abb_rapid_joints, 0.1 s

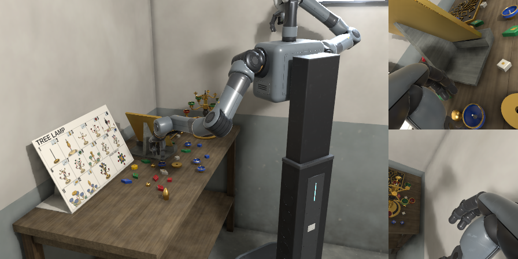R joints 26 94 28 128 104 -97 40, 422 -290 643, 0 1 -100, 99 16 1, 58, tips 17 10 123, 27 84 124, 6 84 124, -13 40 66. L joints -23 42 3 103 46 -43 -7, 420 481 68, 0 2 -100, -100 8 0, 58, tips 17 -10 123, 27 -84 124, 6 -84 125, -13 -40 66. Torso joints 829. Base. Camera -1132 1181 810, 81 -48 -34, -51 -86 -2
T_ROB_R: MoveAbsJ [25.5,93.9,27.5,127.7,104.1,-97.2,40.2], vmax, fine, tool0;
T_ROB_R: g_MoveTo 57.5;
T_ROB_R: Set_thumb [17.0,9.7,123.4];
T_ROB_R: Set_index [26.9,83.5,124.5];
T_ROB_R: Set_middle [5.6,84.0,124.2];
T_ROB_R: Set_ring [-13.1,40.1,66.2];
T_ROB_L: MoveAbsJ [-22.9,42.3,3.4,102.6,45.7,-43.0,-7.2], vmax, fine, tool0;
T_ROB_L: g_MoveTo 57.5;
T_ROB_L: Set_thumb [16.7,-10.0,123.4];
T_ROB_L: Set_index [26.9,-83.9,124.5];
T_ROB_L: Set_middle [5.6,-84.1,124.7];
T_ROB_L: Set_ring [-13.1,-40.3,66.3];
Set_torso [828.8];
Set_base [0.0,0.0,0.0];

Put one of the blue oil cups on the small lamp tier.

T_ROB_R: MoveAbsJ [25.6,93.9,27.5,127.7,104.1,-97.2,40.2], vmax, fine, tool0;
T_ROB_R: g_MoveTo 57.3;
T_ROB_R: Set_thumb [16.9,10.4,123.4];
T_ROB_R: Set_index [27.1,83.0,124.4];
T_ROB_R: Set_middle [5.6,84.1,124.2];
T_ROB_R: Set_ring [-13.2,39.9,65.8];
T_ROB_L: MoveAbsJ [-22.8,40.5,1.9,101.1,43.9,-41.0,-7.5], vmax, fine, tool0;
T_ROB_L: g_MoveTo 56.2;
T_ROB_L: Set_thumb [16.7,-11.9,123.4];
T_ROB_L: Set_index [26.8,-82.5,124.5];
T_ROB_L: Set_middle [5.6,-82.7,124.8];
T_ROB_L: Set_ring [-13.4,-40.9,65.6];
